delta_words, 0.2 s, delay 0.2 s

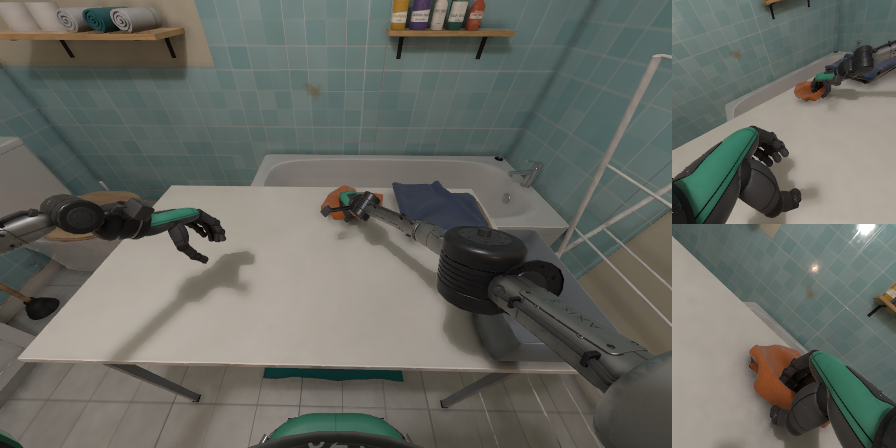R 32 553 609, -5 96 26, -19 -27 94, 30, tips 15 25 124, 21 70 125, 4 70 125, -12 71 121, -28 71 109. L -281 405 336, 35 94 -8, -21 0 -98, 47, tips 15 -16 124, 21 -78 125, 4 -78 125, -12 -78 122, -28 -80 109. Base. Head 0 41. Camera 573, 0 70 71, 100 0 0

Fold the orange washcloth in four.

R down 3 tipaway 0 close 10t500504500i500494500m500492500r500494500l500492500 L right 0 open 1t500500500i499500500m500500500r500500501l500500500 B500500500
